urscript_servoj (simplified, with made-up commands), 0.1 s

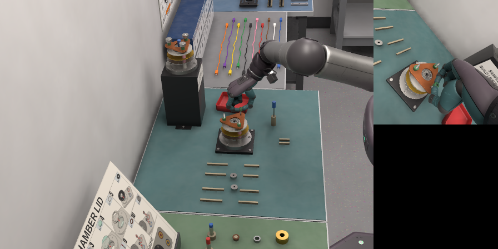R joints -27 64 -69 106 108 71 -107, 558 -88 113, 0 0 -100, 92 39 1, 2, tips 18 34 106, 19 57 107, 7 45 62, -10 43 56, -22 42 50. Torso joints 753. Base. Camera 308 1378 1180, 23 -77 -60, -97 -23 -8
servoj([-0.4780, 1.1127, -1.1956, 1.8448, 1.8876, 1.2309, -1.8730])
rq_move(250)
set_thumb([0.018, 0.034, 0.106])
set_index([0.019, 0.057, 0.107])
set_middle([0.007, 0.045, 0.062])
set_ring([-0.010, 0.043, 0.056])
set_little([-0.022, 0.042, 0.050])
set_torso([0.753])
set_base([0.000, 0.000, 0.0000])

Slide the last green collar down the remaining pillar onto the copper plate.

servoj([-0.4729, 1.1210, -1.1849, 1.8467, 1.8999, 1.2272, -1.8850])
rq_move(255)
set_thumb([0.018, 0.038, 0.104])
set_index([0.020, 0.051, 0.104])
